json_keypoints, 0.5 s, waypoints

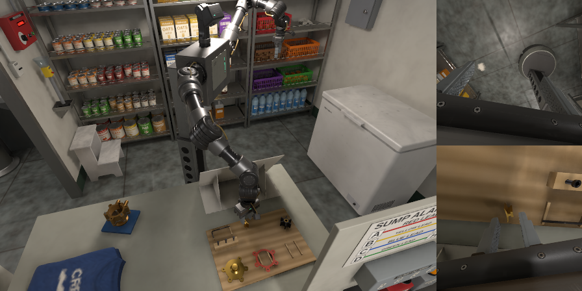R 484 -585 72, 0 0 -100, -55 -84 0, 32. L 370 518 481, 0 0 -100, 0 -100 0, 110. Base. Camera 627 -1197 1023, -31 71 -63, 93 37 -4
{"right": {"points": [483.8, -584.0, 191.7, 498.4, -562.7, 71.6, 469.6, -606.5, 71.8]}, "left": {"points": [370.1, 518.0, 601.0, 370.1, 453.0, 481.0, 370.1, 583.0, 481.0]}, "base": [0.0, 0.0, 0.000]}

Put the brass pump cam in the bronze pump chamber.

{"right": {"points": [484.1, -584.5, 166.1, 499.0, -563.2, 46.0, 470.2, -607.0, 46.1]}, "left": {"points": [370.3, 517.9, 601.0, 370.2, 452.9, 481.0, 370.2, 582.9, 481.0]}}
